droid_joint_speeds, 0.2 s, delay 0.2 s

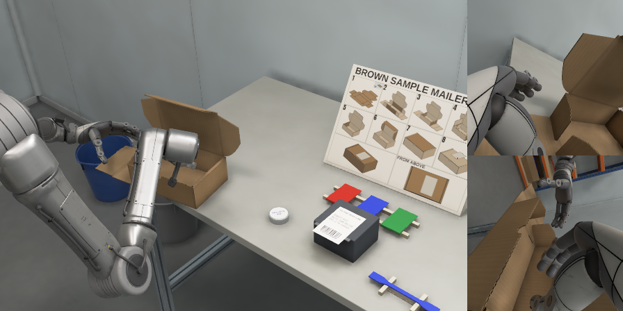R joints 10 20 -23 117 45 -66 -72, 579 -101 906, 61 11 -78, -9 99 7, 34, tips 14 26 134, 25 76 135, 7 76 135, -11 77 131. L joints -2 31 -23 107 62 -23 38, 554 162 868, 16 -90 -40, -99 -16 -4, 104, tips 7 24 127, 25 -126 127, 6 -125 127, -12 -127 124. Torso joints 832. Base. Camera -249 -1177 1846, 56 60 -57, 69 -72 -8

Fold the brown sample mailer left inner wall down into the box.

[0.06, -0.08, -0.10, -0.59, 0.06, 0.40, -0.27, 0.55, -0.005, -0.022, 0.000, 0.000, 0.024, 0.000, 0.000, 0.024, 0.000, 0.000, 0.024, 0.000, 0.00, 0.00, 0.00, 0.00, 0.01, 0.00, 0.00, 0.00, 0.000, 0.000, 0.000, 0.000, 0.000, 0.000, 0.000, 0.000, 0.000, 0.000, 0.000, 0.000, 0.000, 0.000, 0.000, 0.00]
